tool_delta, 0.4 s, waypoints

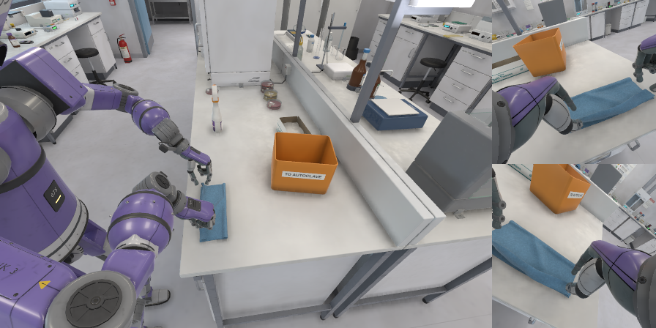R -123 614 386, -2 100 0, 99 2 13, 9, tips 15 30 124, 15 65 125, 7 43 72, -10 40 65. L -155 614 569, 3 94 -34, -99 -2 -13, 11, tips 15 -28 124, 15 -66 126, 7 -44 74, -10 -40 66. Camera 673, 1 68 74, 100 -2 0

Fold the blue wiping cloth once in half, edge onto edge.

R500499493500500500502t500499500i500500500m500500502r500500501 L503500493500500500499t500500500i500500500m500500500r500500500
